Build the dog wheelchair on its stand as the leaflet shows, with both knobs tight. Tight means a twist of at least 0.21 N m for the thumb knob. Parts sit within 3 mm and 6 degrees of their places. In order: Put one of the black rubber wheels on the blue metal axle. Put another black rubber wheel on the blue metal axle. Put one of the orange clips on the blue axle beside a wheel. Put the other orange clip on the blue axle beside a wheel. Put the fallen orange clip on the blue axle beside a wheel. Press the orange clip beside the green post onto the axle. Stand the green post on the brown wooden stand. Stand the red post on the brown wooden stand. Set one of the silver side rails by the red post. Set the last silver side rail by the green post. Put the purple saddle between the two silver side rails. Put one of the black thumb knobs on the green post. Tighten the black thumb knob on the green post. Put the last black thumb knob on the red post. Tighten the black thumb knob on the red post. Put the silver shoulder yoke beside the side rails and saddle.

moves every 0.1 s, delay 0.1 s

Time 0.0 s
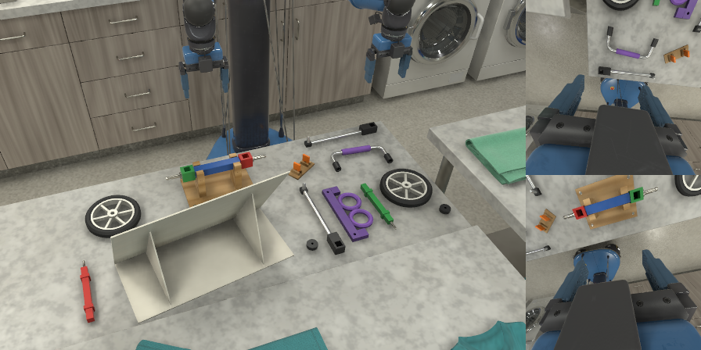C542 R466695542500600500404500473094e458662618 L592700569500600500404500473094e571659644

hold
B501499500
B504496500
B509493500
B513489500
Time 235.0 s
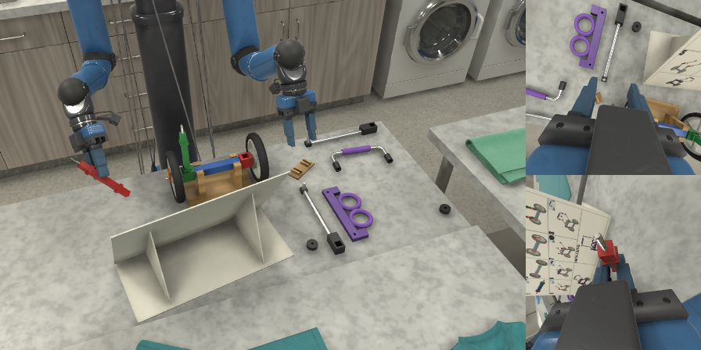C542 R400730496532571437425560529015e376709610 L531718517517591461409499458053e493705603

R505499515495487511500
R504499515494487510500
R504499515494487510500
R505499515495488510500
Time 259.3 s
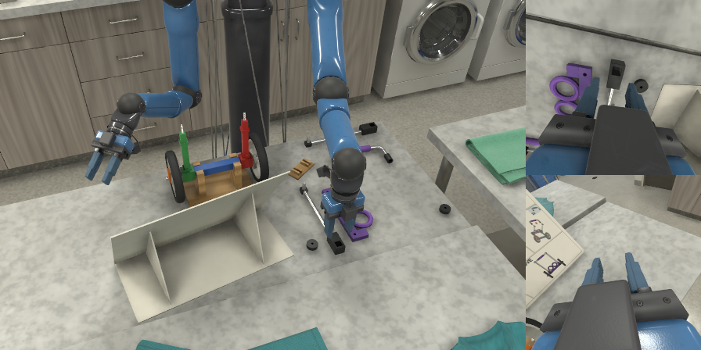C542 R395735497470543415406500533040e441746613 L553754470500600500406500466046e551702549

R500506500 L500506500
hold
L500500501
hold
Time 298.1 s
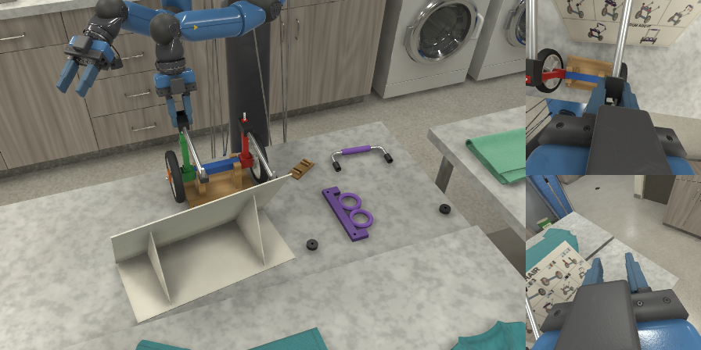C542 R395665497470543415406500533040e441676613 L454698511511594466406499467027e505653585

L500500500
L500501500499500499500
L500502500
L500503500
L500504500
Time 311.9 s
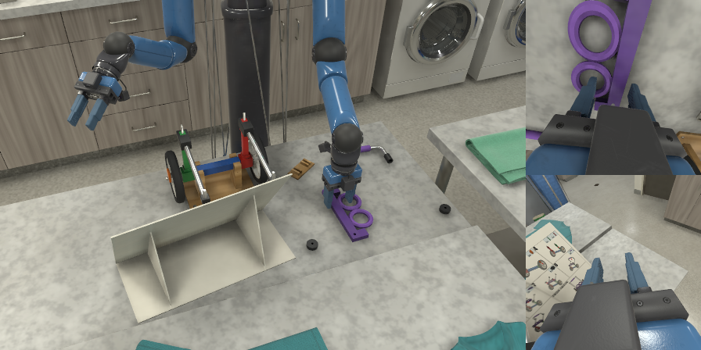C542 R395689497470543415406500533040e441700613 L558763505500600500406500466055e553689583

L500505501
L500505500
L500505500500500500496
L500504500
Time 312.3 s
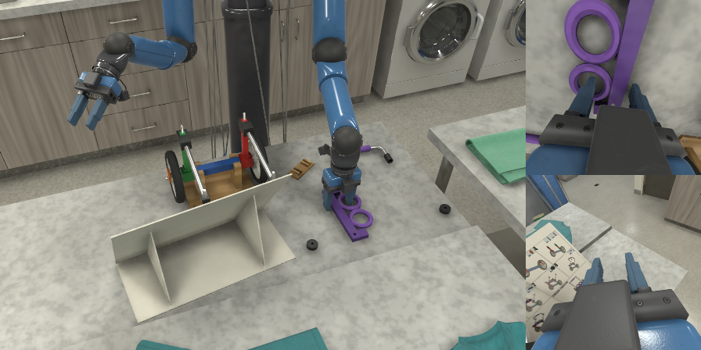C542 R395689497470543415406500533040e441700613 L558766505500600500406500466058e553689583

hold
L500500500500500500506
hold
hold
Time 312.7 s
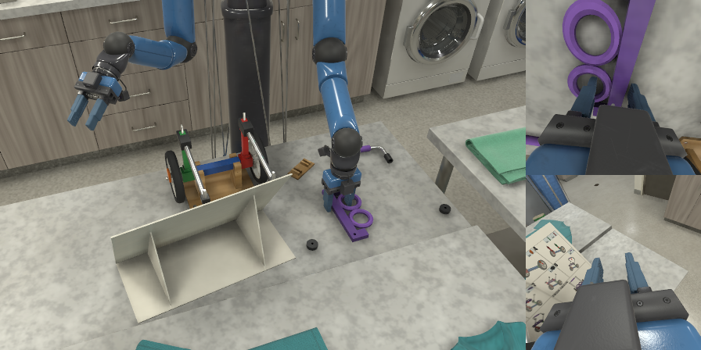C542 R395689497470543415406500533040e441700613 L558766505500600500406500466054e553688582

hold
hold
L500500500500500500474
hold
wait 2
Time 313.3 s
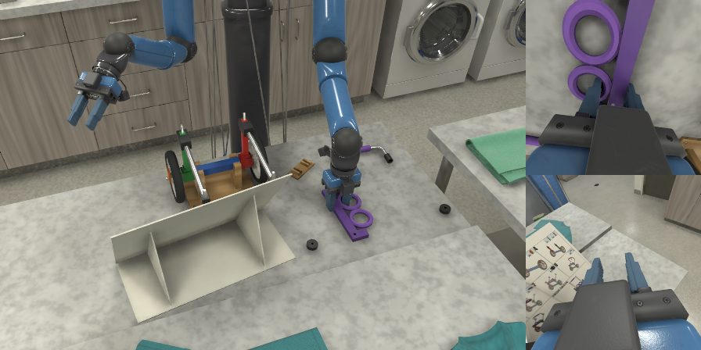C542 R395689497470543415406500533040e441700613 L558766505500600500406500466040e553688582

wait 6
R500499500 L500499501
R500494500e500495500 L500494501e500496502
R500486500e500487500 L500487500e500487501
R500480501e500481500 L500480500e500481501
R500475501e499479498 L500474500e500481502
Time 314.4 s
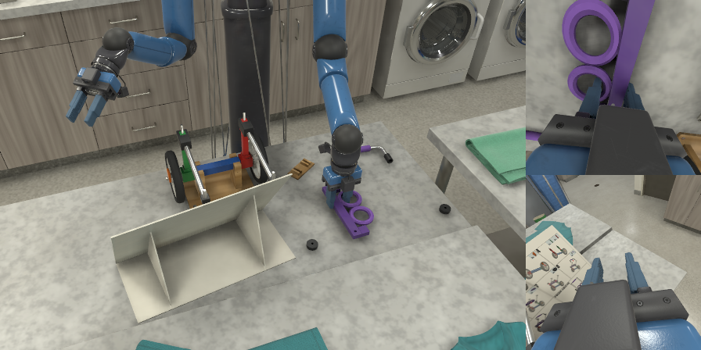C542 R395684497470543415406500533040e441697613 L558762505500600500406500466040e553686583

R500475501e499480498 L500475500e500481502
R500479500e500480499 L500479500e500481501
R500481500e500480500 L500480500e500481501
R500480500e500480500 L500480500e500481501
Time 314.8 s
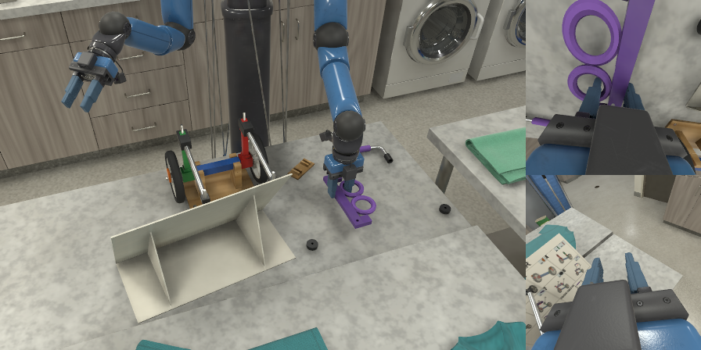C542 R395674497470543415406500533040e440689612 L558752505500600500406500466040e553677583

R500481500e500480501 L500482500e500481501
R500481500e500480501 L500481500e500480500
R500484501e501480502 L500483500e500480500
R500491501e501484503 L500490500e500484499
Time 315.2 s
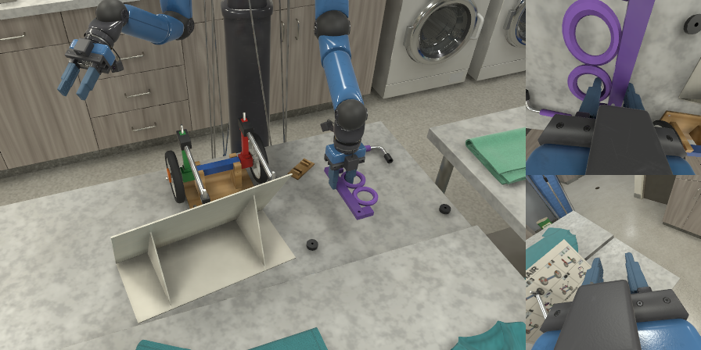C542 R395666497470543415406500533040e440680612 L558744505500600500406500466040e553668583

hold
hold
hold
hold
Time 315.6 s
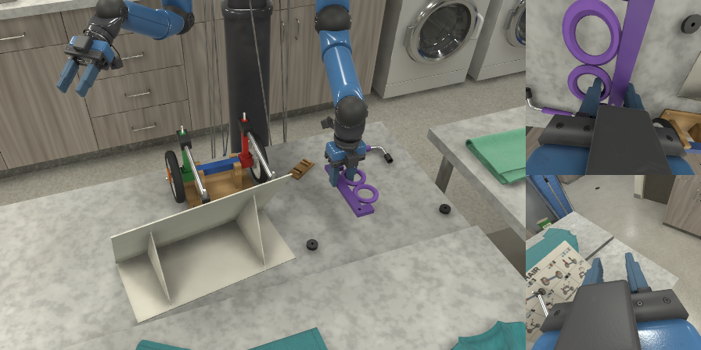C542 R395665497470543415406500533040e441676613 L558742505500600500406500466040e553664582

hold
L500494501499502500500
L499488501499505500500
L498480502498508499500
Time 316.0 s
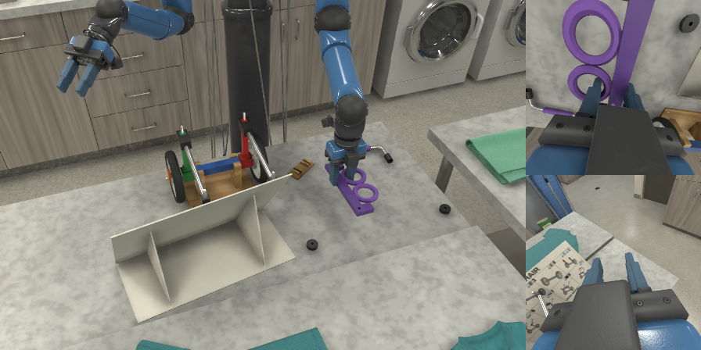C542 R395665497470543415406500533040e441676613 L558741505500600499405500469040e553665583

L497472502497511499500
L495465502498513499500
L493461501498515500500
L491463502497516500500
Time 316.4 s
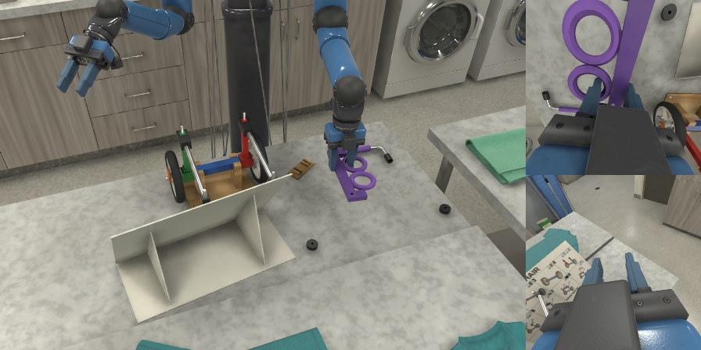C542 R395665497470543415406500533040e441676613 L556727506501600496401500486040e552667588

L490466502497517499500
R500499500 L486471501498517499500
L482475501498516499500
L481478500498516499500
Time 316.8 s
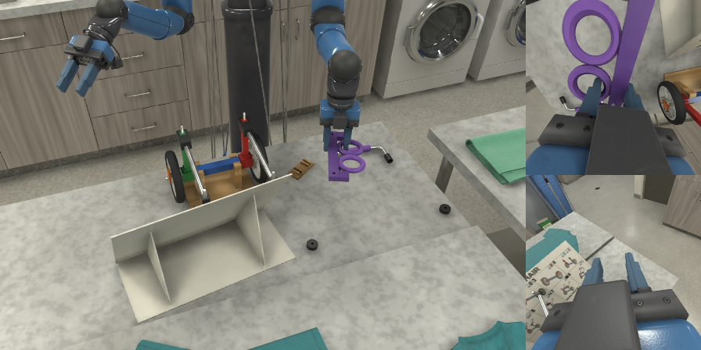C542 R395664497470543415406500533040e441676613 L551713506500600491401501512040e550668590

L480481501499517499500
L480481501498517500500
L480481502498516500500
L479482503498516499500
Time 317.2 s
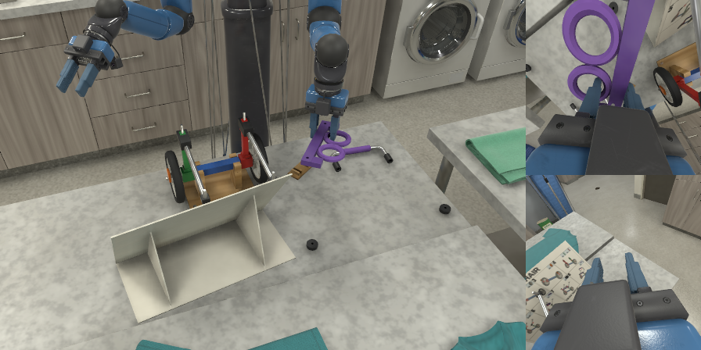C542 R395664497470543415406500533040e441676613 L542704507498599488407503537040e548668590

L477482502498517499500
L473486504499517499500
L469490505500516499500
L464494507501516499500
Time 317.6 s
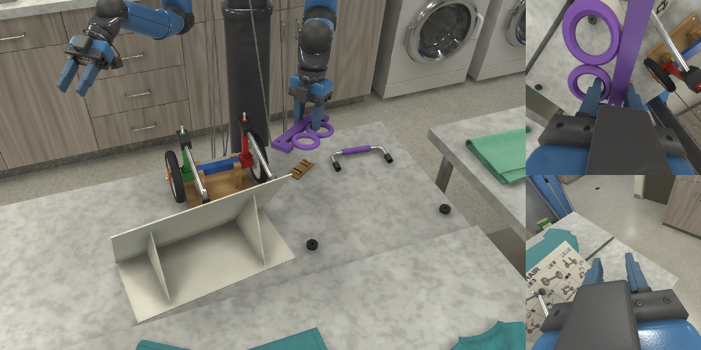C542 R395664497470543415406500533040e441676613 L531698509497599487420505560040e544668590

L461497509501516499500
L460500510501517499500
L460500510501517499500
L461499510502515499500
